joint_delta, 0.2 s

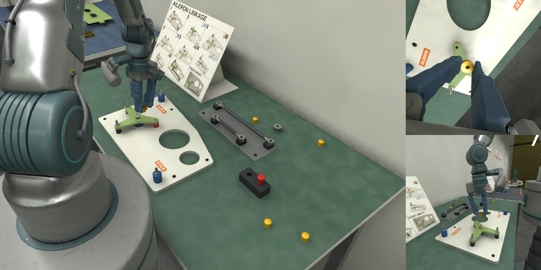R joints -46 45 106 7 36 -63, 366 372 96, -14 -4 -99, -97 -22 15, 24. Torso joints 355. Base. Camera 2 -430 684, 47 61 -64, 79 -62 -1

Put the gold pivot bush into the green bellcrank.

R473524466511506515476
